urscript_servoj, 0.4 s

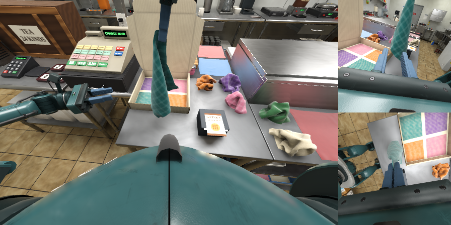R joints 143 6 -124 75 -27 78 -35, 447 17 388, 1 18 -98, 100 -10 0, 2. L joints 61 80 -85 103 6 54 -117, 426 231 200, 25 -97 -1, -97 -25 0, 31. Torso joints 435. Base. Head 0 52. Camera 105 1 496, 62 0 -79, 0 -100 0
servoj([2.5040, 0.1042, -2.1689, 1.3164, -0.4669, 1.3687, -0.6048]) # right
rq_move(251) # right
servoj([1.0619, 1.4003, -1.4833, 1.8034, 0.1015, 0.9367, -2.0451]) # left
rq_move(184) # left
set_torso([0.435])
set_base([0.000, 0.000, 0.0000])
set_head([0.0007, 0.9078])

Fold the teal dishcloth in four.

servoj([2.5042, 0.1052, -2.1689, 1.3177, -0.4669, 1.3693, -0.6062]) # right
rq_move(255) # right
servoj([1.0618, 1.4012, -1.4829, 1.8052, 0.1036, 0.9374, -2.0469]) # left
set_head([-0.0023, 0.9061])
